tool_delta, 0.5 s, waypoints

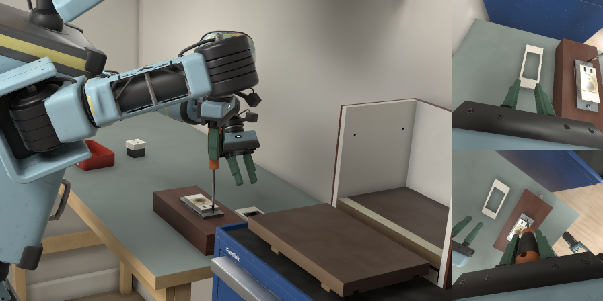R 5 519 1597, 0 100 0, -26 0 -97, 33. L 83 642 1763, 32 77 -56, -87 0 -49, 30. Base. Camera 728, 2 31 95, 100 -5 0

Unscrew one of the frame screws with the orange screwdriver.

R500500507500499512467 L500500500
